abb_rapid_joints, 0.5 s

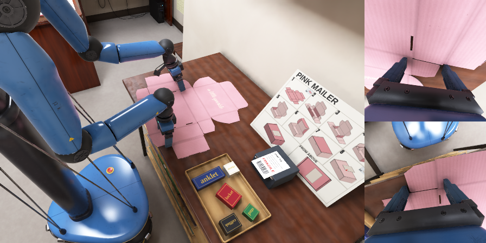R joints -18 -8 99 2 -91 22, 369 -111 15, 0 4 -100, 8 100 4, 90. L joints -4 13 74 3 -70 -1, 571 172 18, 28 -7 -96, 7 100 -5, 90. Torso joints 749. Base. Camera 171 -642 764, 30 58 -76, 90 -44 3
T_ROB_R: MoveAbsJ [-18.0,-7.8,99.0,2.4,-90.5,22.4], vmax, fine, tool0;
T_ROB_R: g_MoveTo 90.1;
T_ROB_L: MoveAbsJ [-3.7,12.8,73.8,3.3,-70.3,-0.7], vmax, fine, tool0;
T_ROB_L: g_MoveTo 89.8;
Set_torso [748.8];
Set_base [0.0,0.0,0.0];

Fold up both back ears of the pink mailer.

T_ROB_R: MoveAbsJ [-16.6,-3.0,98.2,2.9,-94.7,16.7], vmax, fine, tool0;
T_ROB_R: g_MoveTo 90.0;
T_ROB_L: MoveAbsJ [-1.9,13.0,77.7,2.6,-75.6,2.1], vmax, fine, tool0;
T_ROB_L: g_MoveTo 90.0;
Set_base [0.2,0.0,0.0];
